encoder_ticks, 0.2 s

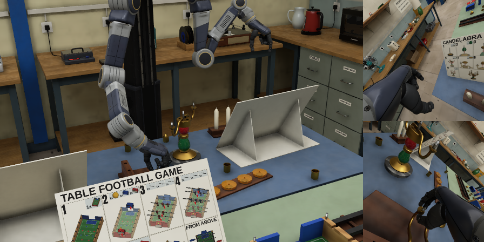R joints 68 26 -45 51 59 -80 -109, 397 -360 78, 2 4 -100, 41 91 4, 20, tips 15 28 125, 24 63 126, 6 62 125, -10 40 66, -21 39 60. L joints -11 12 68 134 8 -106 -27, 304 399 367, 1 0 -100, -88 -47 0, 43, tips 15 -7 124, 15 -87 126, 6 -44 74, -10 -40 66, -21 -39 60. Torso joints 835. Base. Camera 1387 -1201 811, -66 64 -39, 71 71 -3
2826,2342,1537,2631,2715,1132,812,20,15,28,125,24,63,126,6,62,125,-10,40,66,-21,39,60,1920,2181,2825,3573,2141,845,1740,43,15,-7,124,15,-87,126,6,-44,74,-10,-40,66,-21,-39,60,835,0,0,2048

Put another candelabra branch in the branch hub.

2826,2343,1537,2630,2715,1132,811,3,15,37,122,23,58,124,6,58,124,-10,40,65,-21,39,59,1919,2180,2825,3573,2141,845,1741,43,15,-7,124,15,-87,126,6,-44,74,-10,-40,66,-21,-39,60,835,0,0,2048
